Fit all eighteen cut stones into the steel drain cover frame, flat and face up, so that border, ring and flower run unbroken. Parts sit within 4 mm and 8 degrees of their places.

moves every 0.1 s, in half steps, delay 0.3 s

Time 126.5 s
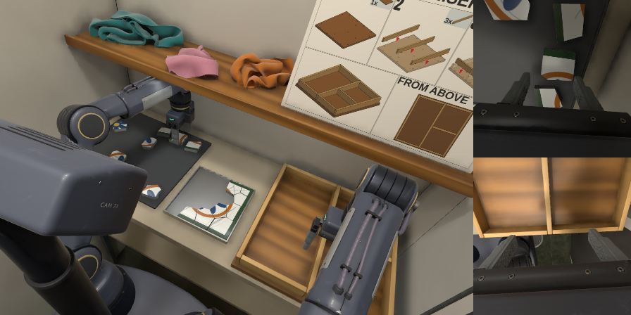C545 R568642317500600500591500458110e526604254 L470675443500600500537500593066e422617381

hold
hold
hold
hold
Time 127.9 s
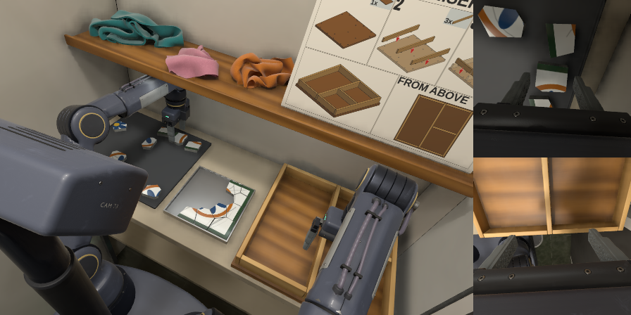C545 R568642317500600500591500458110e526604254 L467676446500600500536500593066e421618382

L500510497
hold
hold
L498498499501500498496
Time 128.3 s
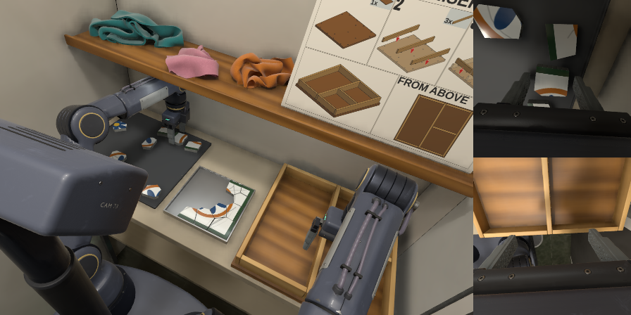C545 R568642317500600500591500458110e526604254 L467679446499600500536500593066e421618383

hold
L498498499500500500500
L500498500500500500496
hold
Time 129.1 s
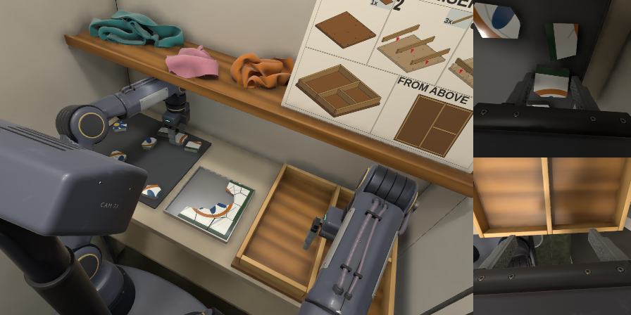C545 R568642317500600500591500458110e526604254 L467680446500600500536500593058e421618382

L498500499500500500496
hold
L500500497500500500496
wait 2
L498498499
L498494499
L498490499
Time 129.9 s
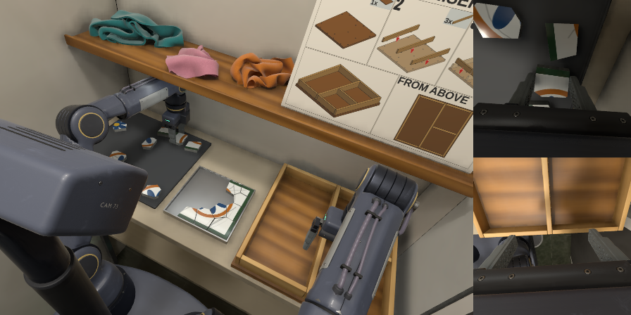C545 R568642317500600500591500458110e526604254 L467680446500600500536500593052e421618382

L500486497
L502482494500504500500
L507480488500510500500
L516482477500520500500e497496495
L527486465500530500500e494494492
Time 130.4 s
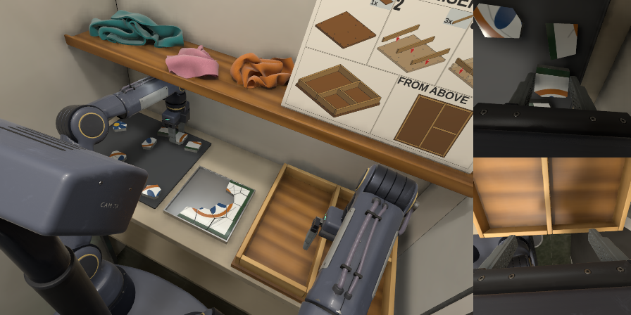C545 R568642317500600500591500458110e526604254 L467678446500600500536500593052e421618382

L530492457500536500500
L532496459500536500500
L530498460500536500500
L530498457500536500500
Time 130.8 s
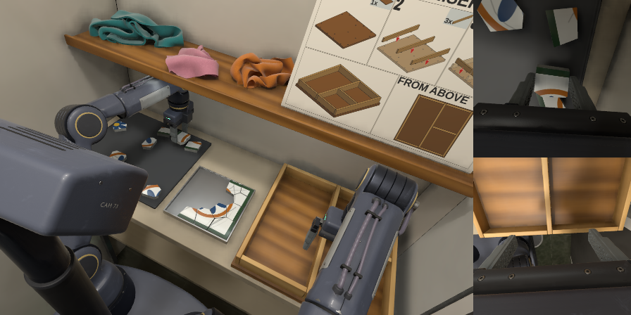C545 R568642317500600500591500458110e526604254 L470675441500600500549500587052e421617381

L530498457500536500500
L533500457498536499500
L534500458498536499500
L534500458500536500500
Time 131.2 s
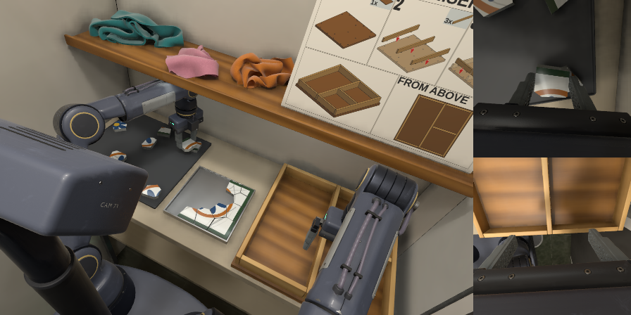C545 R569642317500600500591500458110e526604254 L477675433499600500571500570052e421615379

L532498459500536500500
L532500459500536500500
L530498460501536498500
L532496462500536500500
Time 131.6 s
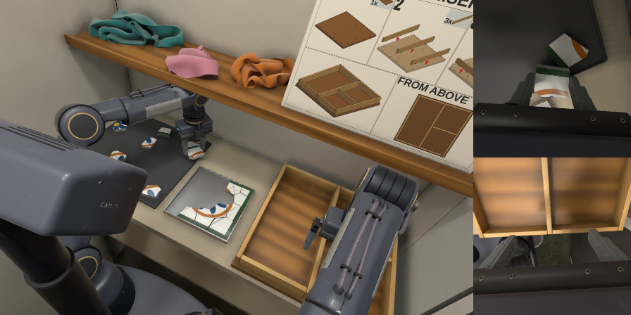C545 R569642317500600500591500458110e526604254 L485675424500600500587500549052e422614377

L532496462498536499500
L533498460498536499500
L530498460500536500500
L530498457500536500500
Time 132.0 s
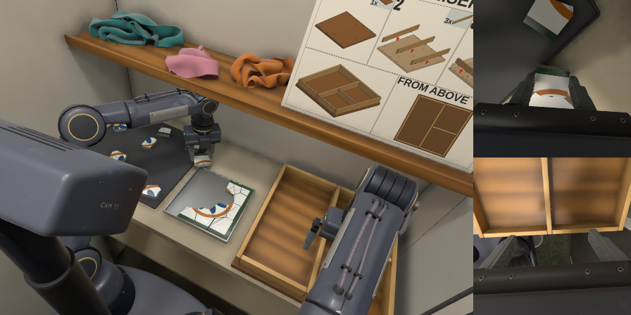C545 R568642317500600500591500458110e526604254 L492675416500600501597500524052e424613376

L529496459500536500500
L532496459500536500500e516506503
L533498457500536500500e519508505
L532500462500534500500
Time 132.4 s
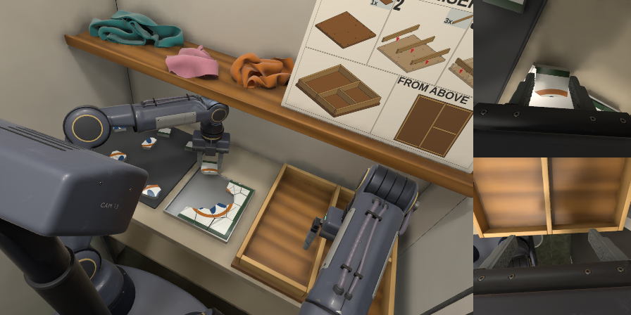C545 R569642317500600500591500458110e526604254 L499675407500600500600500497052e428613376

L523502472500526500500
L515502479501518498500
L505502488500508497500
L501502496498502499500
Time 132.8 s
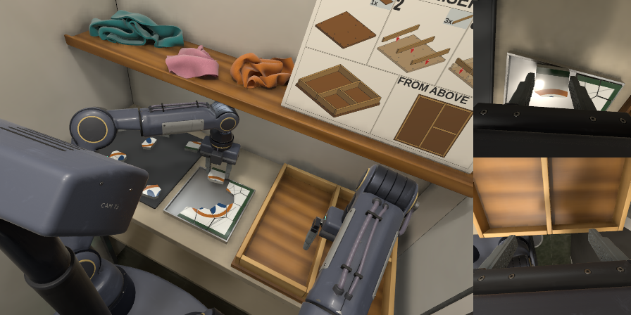C545 R569642317500600500591500458110e526604254 L505675400500600500596500474052e432615376

hold
hold
hold
hold
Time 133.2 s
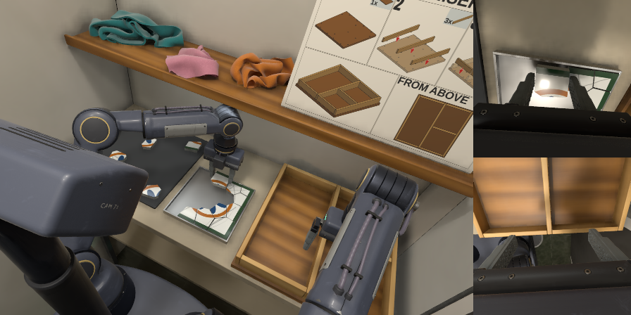C545 R569642317500600500591500458110e526604254 L508676396500600500593500463052e433615376

hold
L496498499
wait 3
L497500500
hold
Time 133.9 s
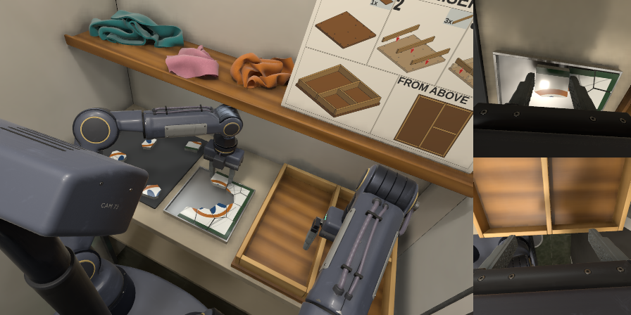C545 R569642317500600500591500458110e526604254 L508676396500600500593500463052e433615376

hold
L498502499
L498504499
L498504499
L497504497
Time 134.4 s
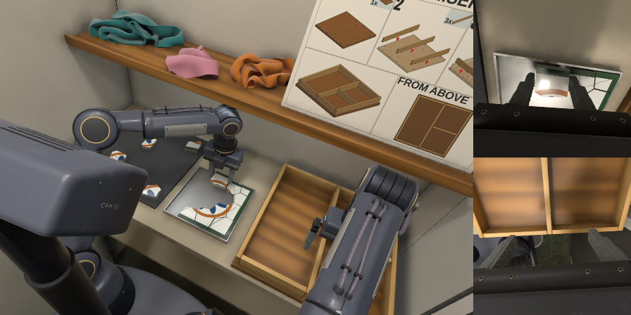C545 R569642317500600500591500458110e526604254 L508676397500600500593500463052e433615376

L497504497
L498502499
L498502499
L498502499
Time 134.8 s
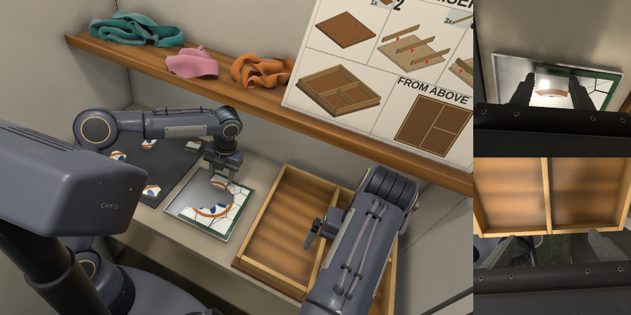C545 R569642317500600500591500458110e526604254 L508677396500600500593500463052e433615377

hold
hold
hold
L500500500
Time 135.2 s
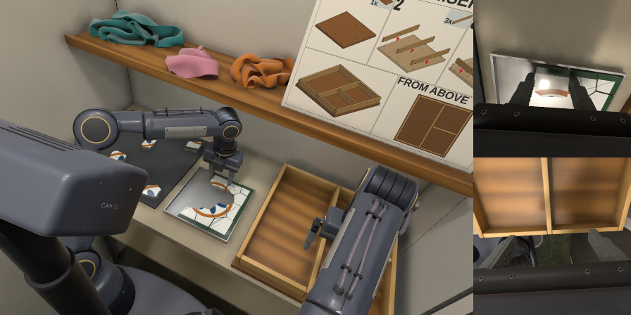C545 R569642317500600500591500458110e526604254 L508678396500600500593500463052e433615377

hold
L499498502
hold
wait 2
L498498499502502501515
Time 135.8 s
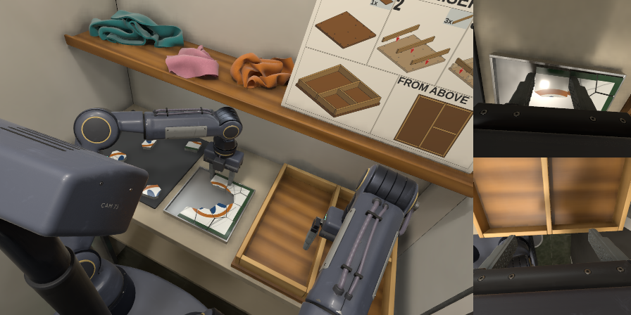C545 R569642317500600500591500458110e526604254 L508678397500600500593500463052e433615377

L498498499502502501508
hold
hold
hold
hold
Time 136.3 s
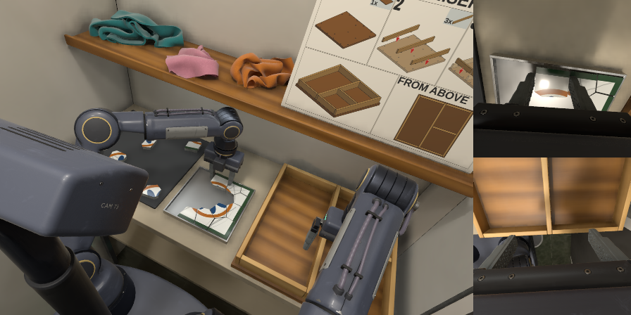C545 R569642317500600500591500458110e526604254 L508678397500600500593501462052e433615377

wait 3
L496494499
L496490499501498498500
L490486500501496498500
L469488503500488500500
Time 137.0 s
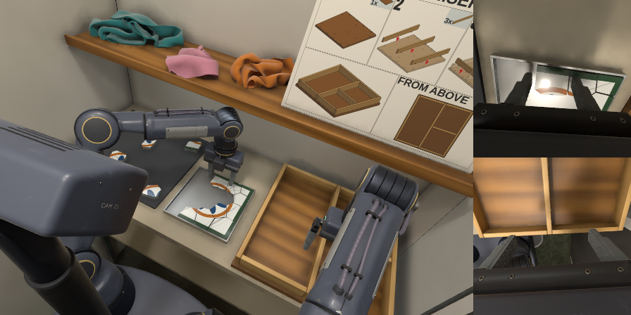C545 R569642317500600500591500458110e526604254 L508678397500600500593501462060e433615377

L441490508498478499505
L420494512498468499500
L410496511500464500504
L405498512500464500500
